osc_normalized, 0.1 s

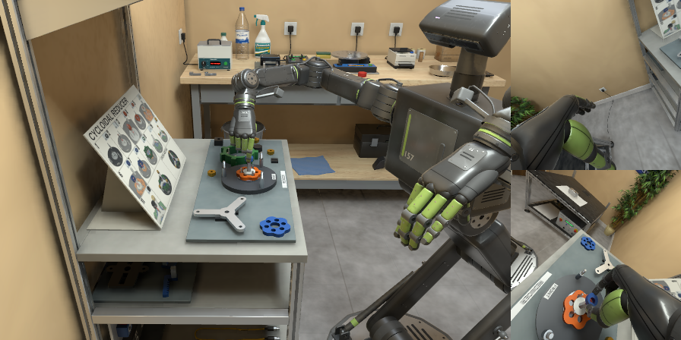R 432 -335 103, 0 -1 -100, 35 94 -1, 10, tips 16 30 124, 15 64 125, 7 45 63, -10 43 55, -22 41 51. L 350 306 261, -1 0 -100, -100 -1 1, 96, tips 15 12 123, 21 -106 124, 4 -106 125, -13 -107 122, -28 -104 102. Base. Camera 781 691 618, -30 -83 -46, -94 34 1

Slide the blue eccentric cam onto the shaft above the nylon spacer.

[0.000, 0.000, 0.000, 0.000, 0.000, 0.000, 1.00, 0.000, 0.000, 0.000, 0.000, 0.000, 0.000, 0.000, 0.000, 0.000, 0.000, 0.000, 0.000, 0.000, 0.000, 0.000, 0.000, 0.000, 0.000, 0.000, 0.000, 0.000, -1.00, 0.000, 0.000, 0.000, 0.000, 0.000, 0.000, 0.000, 0.000, 0.000, 0.000, 0.000, 0.000, 0.000, 0.000, 0.000, 0.000, 0.000, 0.000]
